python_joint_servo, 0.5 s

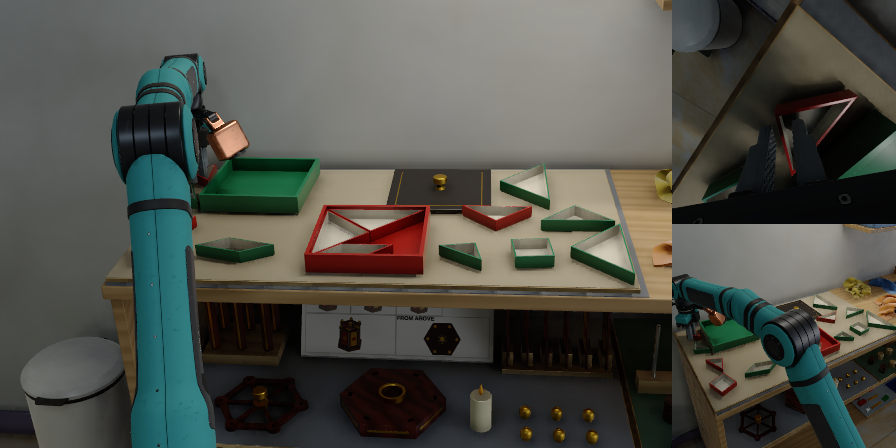R joints -31 33 67 0 80 145, 846 471 835, 0 0 -100, 92 -40 0, 17. Camera -607 -612 1556, 80 42 -43, 43 -90 -6
arm.servo_j([-0.542, 0.579, 1.163, -0.005, 1.393, 2.523])
arm.gripper.move(0.017)

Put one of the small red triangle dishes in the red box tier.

arm.servo_j([-0.542, 0.580, 1.156, -0.005, 1.400, 2.523])
arm.gripper.move(0.000)
